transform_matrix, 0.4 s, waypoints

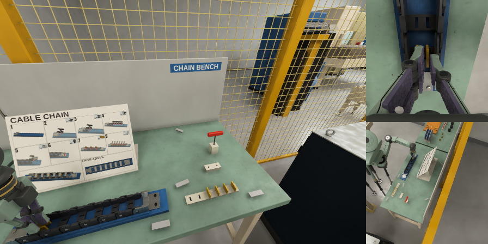R 546 304 58, -4 0 -100, -99 10 4, 8. Base. Head -20 31. Camera 240 -31 503, 80 -29 -52, -34 -94 0
matrix: -0.101 -0.994 -0.043 0.546 -0.995 0.101 0.002 0.304 0.002 0.043 -0.999 0.058; gripper: 0.008
base: 0.000 0.000 0.000
head: -0.350 0.548

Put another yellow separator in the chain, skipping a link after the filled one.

matrix: -0.181 -0.983 -0.043 0.543 -0.984 0.181 0.005 0.277 0.002 0.043 -0.999 0.082; gripper: 0.009
